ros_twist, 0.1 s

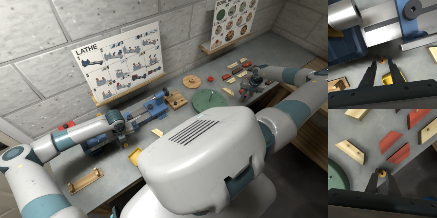R 329 -786 19, 0 1 -100, -77 -64 -1, 24. L 479 33 46, 0 0 -100, -14 -99 0, 39. Base. Camera 49 83 926, 47 -34 -82, -57 -82 1

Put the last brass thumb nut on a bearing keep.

right_twist: {linear: {x: 0.000, y: 0.000, z: 0.000}, angular: {x: 0.00, y: 0.00, z: 0.00}}
right_gripper: {position: 0.000}
left_twist: {linear: {x: 0.006, y: -0.004, z: -0.021}, angular: {x: 0.00, y: 0.00, z: 0.00}}
left_gripper: {position: 0.039}
cmd_vel: {linear: {x: 0.000, y: 0.000}, angular: {z: 0.00}}
